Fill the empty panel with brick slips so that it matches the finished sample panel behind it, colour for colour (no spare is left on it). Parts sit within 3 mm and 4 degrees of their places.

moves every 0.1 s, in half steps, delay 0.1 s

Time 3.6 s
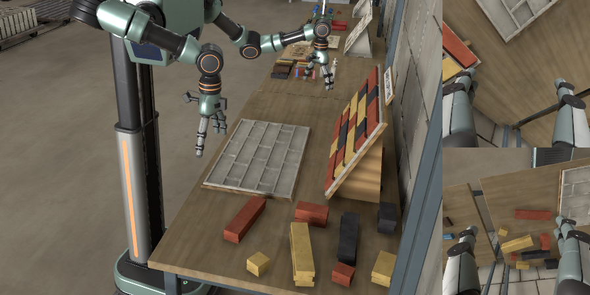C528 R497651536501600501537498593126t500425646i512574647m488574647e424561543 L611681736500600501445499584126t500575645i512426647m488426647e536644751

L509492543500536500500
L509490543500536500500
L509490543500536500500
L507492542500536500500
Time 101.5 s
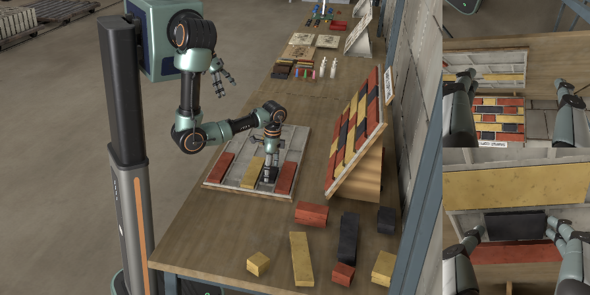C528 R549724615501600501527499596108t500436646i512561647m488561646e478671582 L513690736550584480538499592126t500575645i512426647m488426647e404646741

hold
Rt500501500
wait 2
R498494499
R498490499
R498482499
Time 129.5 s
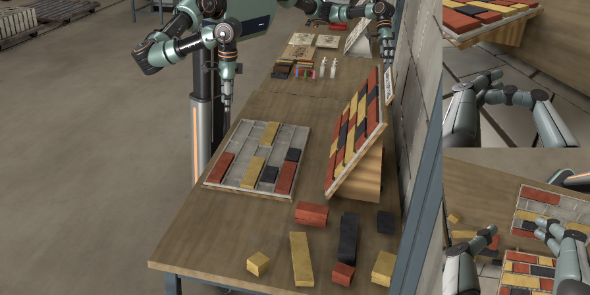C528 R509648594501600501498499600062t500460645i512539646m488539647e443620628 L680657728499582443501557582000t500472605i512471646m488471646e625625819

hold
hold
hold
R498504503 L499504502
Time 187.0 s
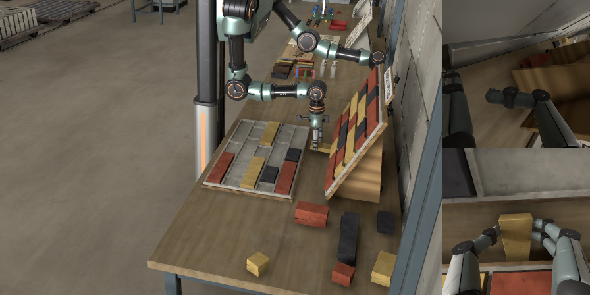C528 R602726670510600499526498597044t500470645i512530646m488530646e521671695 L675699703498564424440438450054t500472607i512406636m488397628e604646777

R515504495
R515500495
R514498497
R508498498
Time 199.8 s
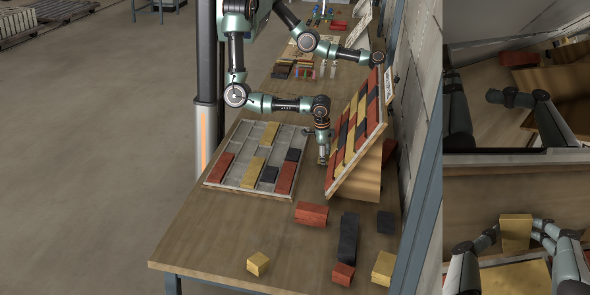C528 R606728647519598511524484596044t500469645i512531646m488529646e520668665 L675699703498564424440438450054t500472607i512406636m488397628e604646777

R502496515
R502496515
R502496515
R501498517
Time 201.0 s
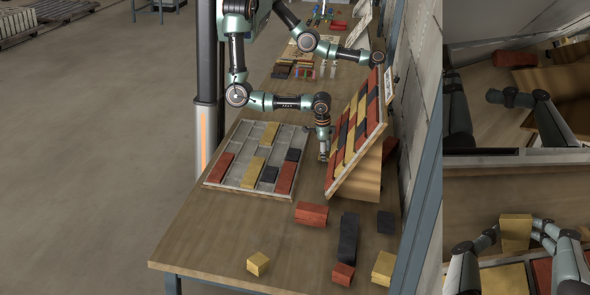C528 R608728654519598511524485596044t500469645i512531646m488529646e521669671 L675699703498564424440438450054t500472607i512406636m488397628e604646777

R498496503498500499500
R495496501498506499500
R490496501498506499500
R487496502497502501500
R485496502495500501500
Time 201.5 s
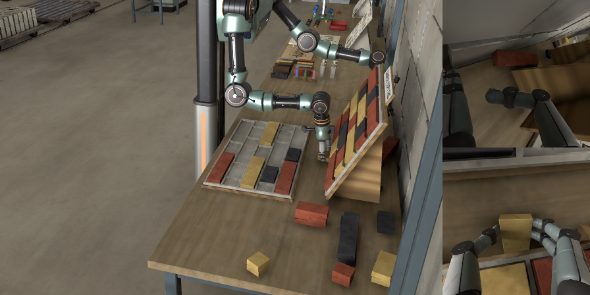C528 R607728654519598509528485595044t500469645i512530646m488529646e520670672 L675699703498564424440438450054t500472607i512406636m488397628e604646777

R485498505495500501500
R487496506496502502500
R489494507496500502500
R490494508495500504500
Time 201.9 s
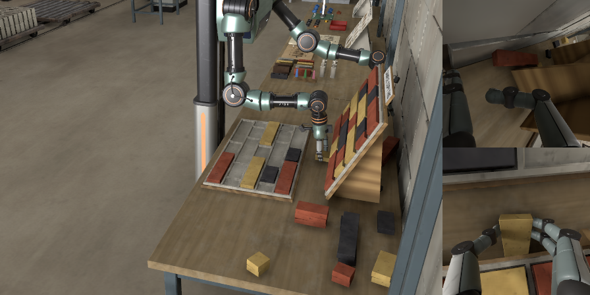C528 R605728654518598506528489595044t500469645i512530646m488529646e518670674 L675699703498564424440438450054t500472607i512406636m488397628e604646777

R491494511
R491494511498500503500
R491494511498500503500
R491494511495498504500
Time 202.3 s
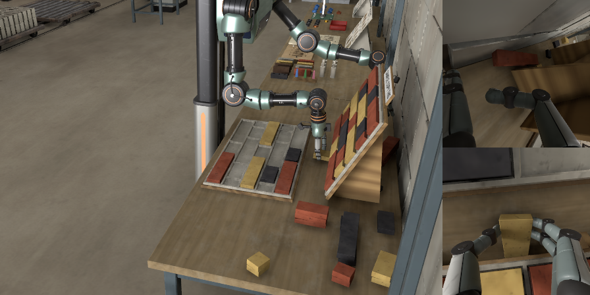C528 R603727656516599504529492595044t500469645i512530646m488529646e518670676 L675699703498564424440438450054t500472607i512406636m488397628e604646777

R493494512
R493492512498498503500
R493492512
R495492511500498504500
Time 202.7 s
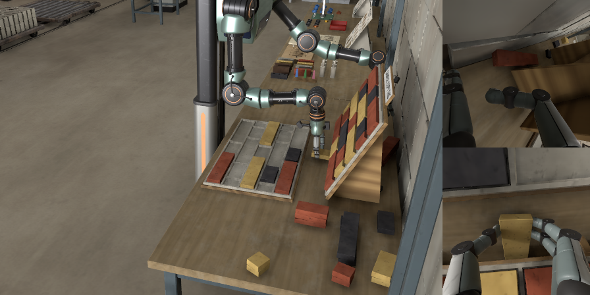C528 R602727658513599502528495596044t500469645i512530646m488529646e518671680 L675699703498564424440438450054t500472607i512406636m488397628e604646777

R494492513500498504500
R495490511
R493492512498498503500
R494492513498498503500
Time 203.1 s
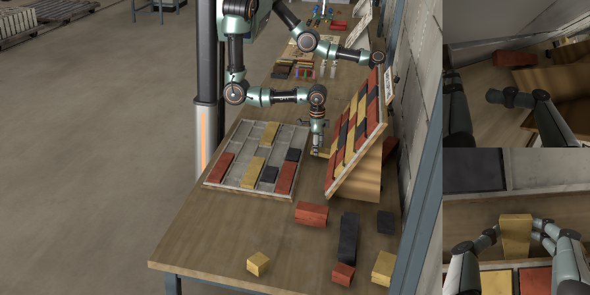C528 R601726660510599501527496596044t500469645i512530646m488529646e519671682 L675699703498564424440438450054t500472607i512406636m488397628e604646777

R494492513
R494494513501498503500
R493496512
R494494510499498502500
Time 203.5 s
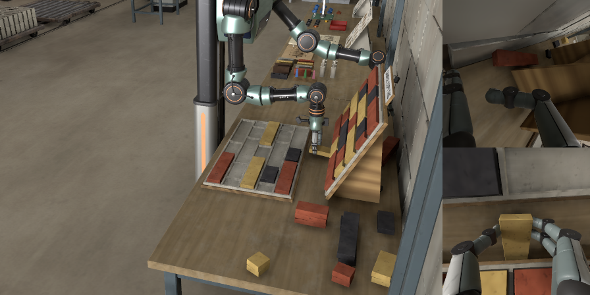C528 R600725662508600501526497596044t500469645i512530646m488529646e519671685 L675699703498564424440438450054t500472607i512406636m488397628e604646777

R493494512
R493494512499498502500
R493494512
R493494512
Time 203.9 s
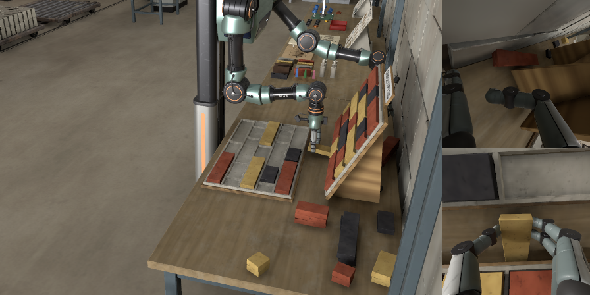C528 R599724664507600500525498597044t500469645i512530646m488529646e519671688 L675699703498564424440438450054t500472607i512406636m488397628e604646777

R493494512501498503500
R493496512
R492496509
R489496510
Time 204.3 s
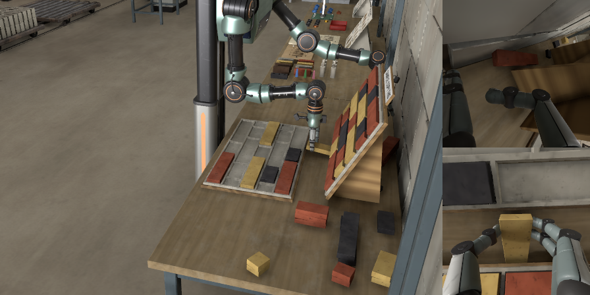C528 R597724666505600501525498597044t500469645i512530646m488529646e519671690 L675699703498564424440438450054t500472607i512406636m488397628e604646777

R488496509
R488496509
R489496507
R489496507500498500500
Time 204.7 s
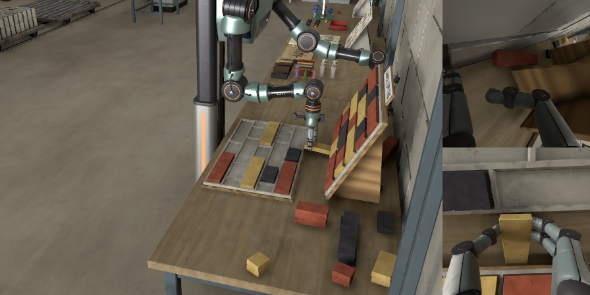C528 R595723668505600501524498597044t500469645i512530646m488529646e517671692 L675699703498564424440438450054t500472607i512406636m488397628e604646777

R489496507
R489496507
R489496507
R489496507
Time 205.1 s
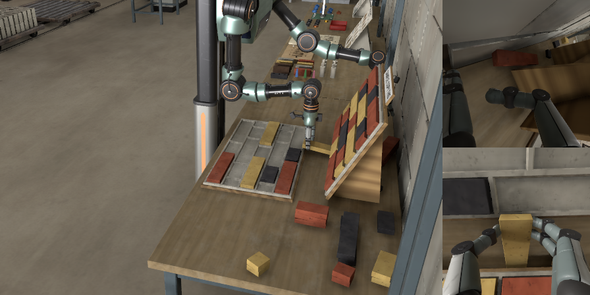C528 R594723669505600501524498597044t500469645i512530646m488529646e516671693 L675699703498564424440438450054t500472607i512406636m488397628e604646777

R487498506
R487498506
R487496506
R485496505
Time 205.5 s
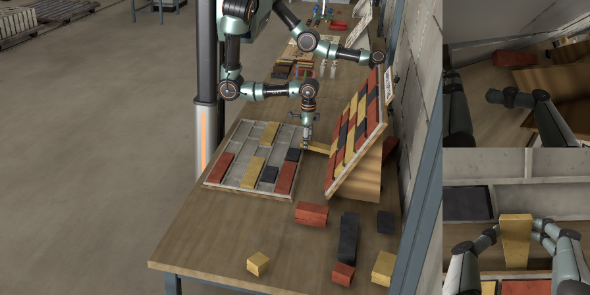C528 R591723670505600501524498597044t500469645i512530646m488529646e513671694 L675699703498564423440438450054t500472607i512406636m488397628e604646777

R485498505
R486498503
R488496504
R485496505
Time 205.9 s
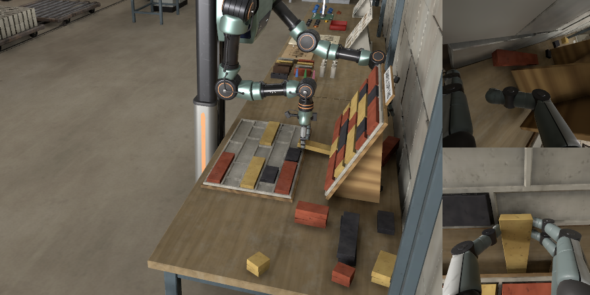C528 R589723671505600501524498597044t500469645i512530646m488529646e511671695 L675699703498564423440438450054t500472607i512406636m488397628e604646777

R485498505
R485498505
R488496504
R486496503
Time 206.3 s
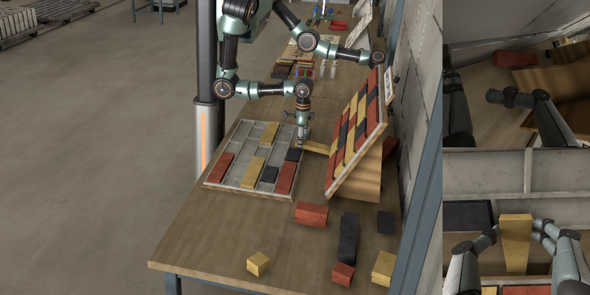C528 R586723672505600501524498597044t500469645i512530646m488529646e508670696 L675699703498564423440438450054t500472607i512406636m488397628e604646777

R486496503499500502500
R486496503
R488496504
R486496503
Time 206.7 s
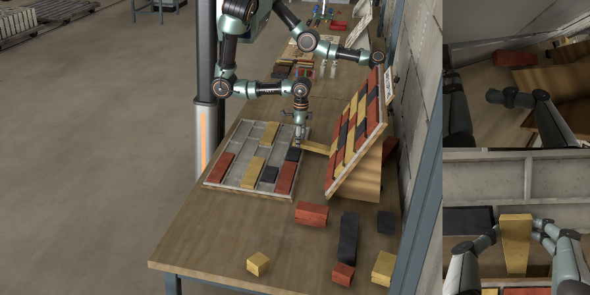C528 R584723672504600501524498597044t500469645i512530646m488529646e507670697 L675699703498564424440438450054t500472607i512406636m488397628e604646777

R486496503
R486498503
R488498504
R488498504
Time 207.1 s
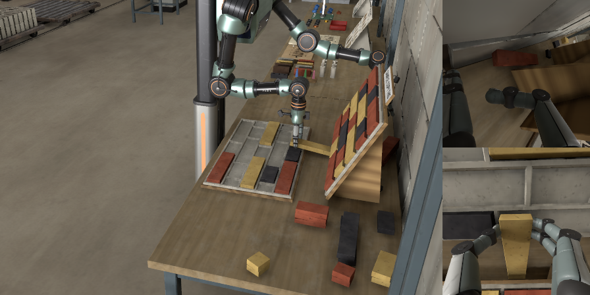C528 R581723673504600501524498597044t500469645i512530646m488529646e504669698 L675699703498564423440438450054t500472607i512406636m488397628e604646777

R489496503
R492498502
hold
hold
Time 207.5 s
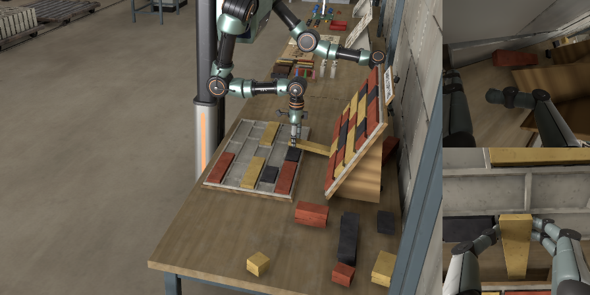C528 R580723673504600501524498597044t500469645i512530646m488529646e503669698 L675699703498564423440438450054t500472607i512406636m488397628e604646777

Rt500518495i500486497m500486496
Rt500503500i500497500m500497500
Rt500499500i500501500m500501500
Rt500498500i500502500m500502500
Rt500497500i500504500m500503500
Rt500497500i500504500m500504500
hold
Rm500503500
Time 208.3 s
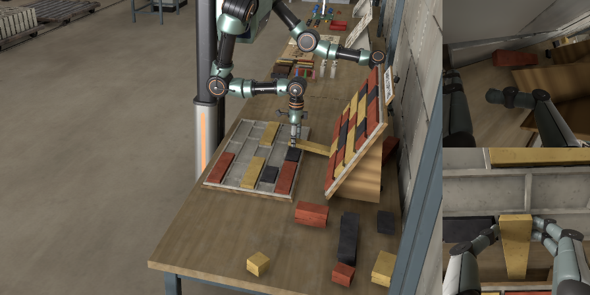C528 R580723673504600501524498597051t500465645i512534646m488533647e503669699 L675699703498564423440438450054t500472607i512406636m488397628e604646777

Rt500498500
hold
Rt500498500
Rt500498500
hold
Rt500498500
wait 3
R498500499
R498502499t500498500
hold
Rt500497500
hold
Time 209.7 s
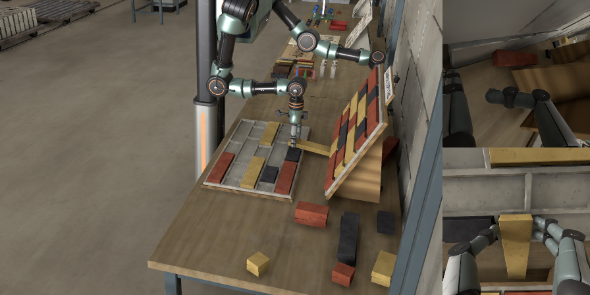C528 R580723673504600500524499597055t500464645i512536646m488536646e503669699 L675699703498564423440438450054t500472607i512406636m488397628e604646777

R498500499t500495500i500502500m500503500
R504496498502500501500t500492500i500504500m500504500
R513492494502500504500t500491500m500504500
R528492489502500508500t500491501
R542494486503502511500t500491501
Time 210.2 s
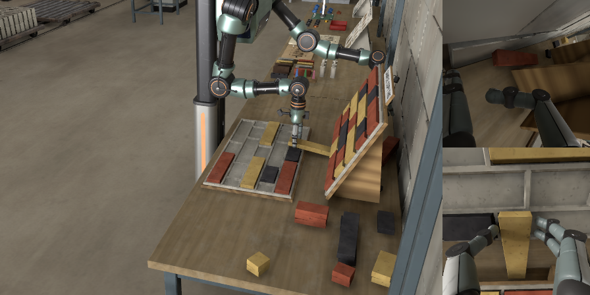C528 R581723673503600501524498597060t500462644i512539646m488539646e505670698 L675699703498564423440438450054t500472607i512406636m488397628e604646777

R553500483503502514500t500499501
R558504482503502514500t500503500
R554508484504502512500t500505500
R546512486504502509500
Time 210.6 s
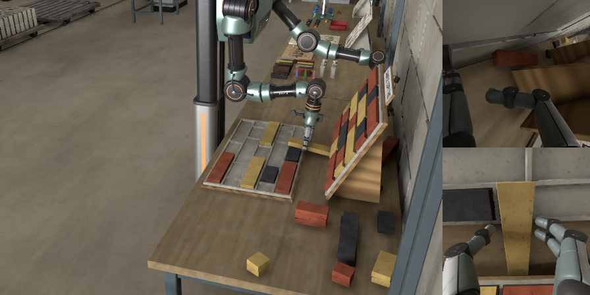C528 R593723669493600503526499597066t500456645i512539646m488540646e520671692 L675699703498564424440438449054t500472607i512406636m488397628e604646777

R532512489501502505500
R520508494501502503500
R511504497
hold
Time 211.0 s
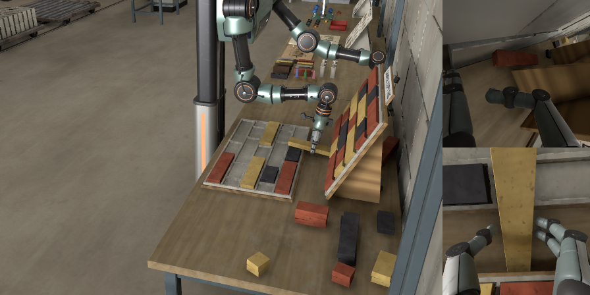C528 R599725667488599505527498596064t500459645i512539646m488540646e530670688 L675699703498564424440438450054t500472607i512406636m488397628e604646777

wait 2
Rt500507500i500493500m500493500
Rt500512500i500488500m500488500
Rt500512500i500488500m500488500
Rt500505500i500496500m500496500
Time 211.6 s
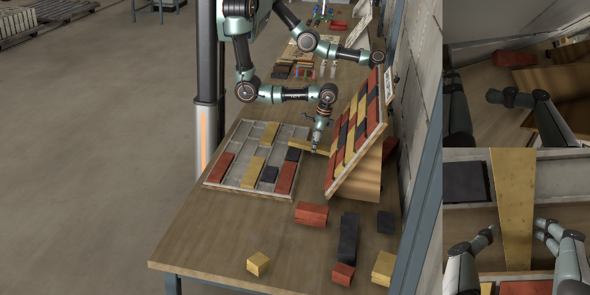C528 R600726667488599505527498596053t500464645i512535646m488535647e531670687 L675699703498564423440438450054t500472607i512406636m488397628e604646777

Rt500512497i500491498m500491498
Rt500523492i500483495m500483495
Rt500528490i500479494m500479494
Rt500529489i500476493m500477493
hold
Rm500477493
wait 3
R499496502
hold
hold
R493492503
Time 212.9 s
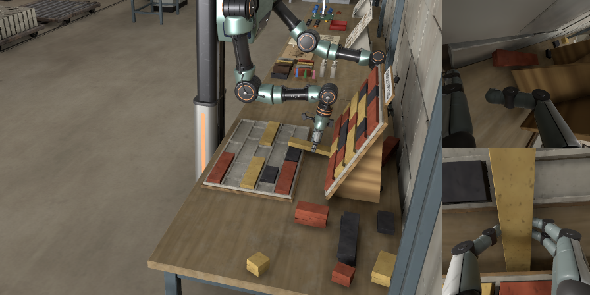C528 R600726667488599505527498596044t500470645i512531646m488530646e531670687 L675699703498564424440438450054t500472607i512406636m488397628e604646777

R488488504
R476486509
R465486511
R452484513499502497500
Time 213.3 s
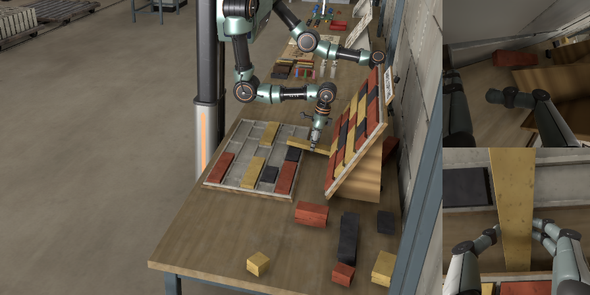C528 R597724668488599505527498596044t500470645i512531646m488530646e529671688 L675699703498564424440438450054t500472607i512406636m488397628e604646777

R443482512498506496500
R443480509496510491500
R447478505494514487500
R453474500494516487500
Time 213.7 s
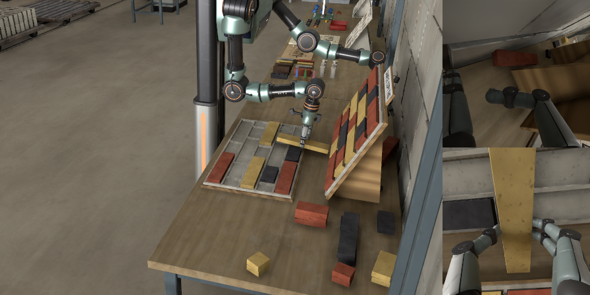C528 R587722670492600504531498595044t500470645i512531646m488530646e517671692 L675699703498564423440438450054t500472607i512406636m488397628e604646777

R463474496496516488500
R479482496498510492500
hold
hold
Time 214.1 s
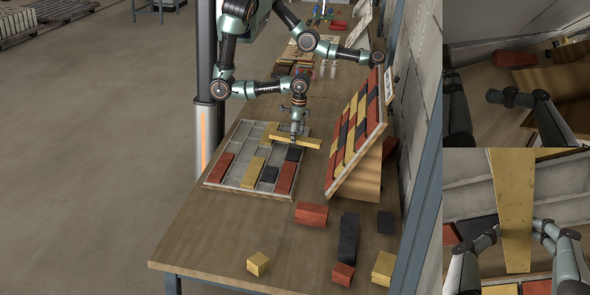C528 R580717670501600501540499592044t500470645i512531646m488530646e505670692 L675699703498564423440438450054t500472607i512406636m488397628e604646777

hold
hold
hold
R496498502
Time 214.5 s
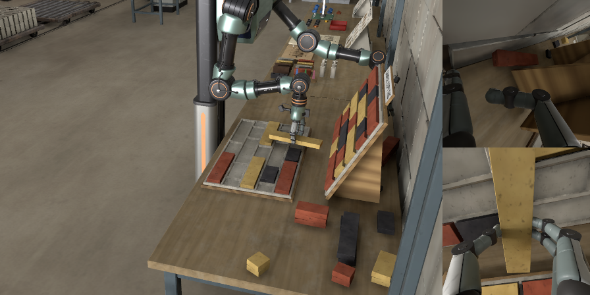C528 R580718669501600501540498592044t500470645i512531646m488530646e505670692 L675699703498564424440438450054t500472607i512406636m488397628e604646777

hold
hold
hold
R496496500500512500500
R492496498500522500500
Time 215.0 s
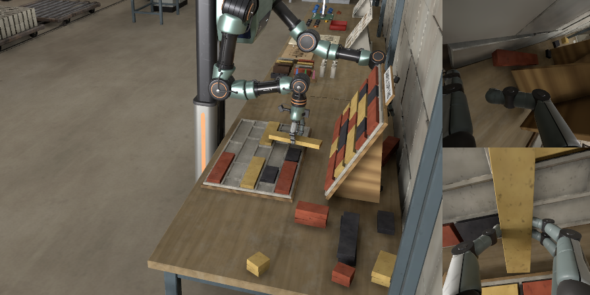C528 R580718670501600501540498591044t500470645i512531646m488530646e504670692 L675699703498564424440438450054t500472607i512406636m488397628e604646777

R490496494500528500500
R486496492498530499500
R483494490500530500500
R481494489500532500500
